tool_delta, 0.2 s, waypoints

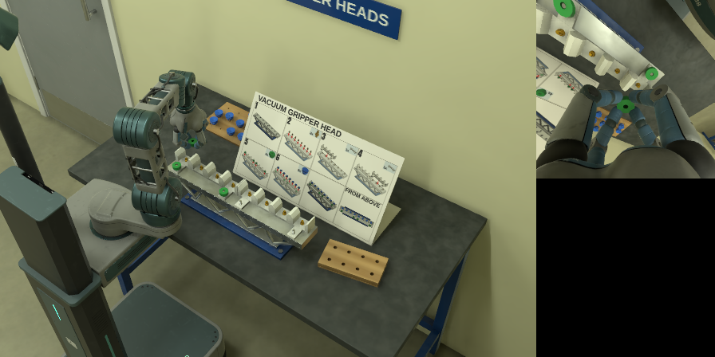R -282 1357 1508, 0 99 15, -70 -10 71, 22, tips 0 -20 157, 20 0 157, 0 21 157, -21 0 157. Base. Camera 1579, -2 71 70, 100 3 0

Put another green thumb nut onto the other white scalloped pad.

R508449496500502496485t500511495i483500491m500483492r518500491 B500500500
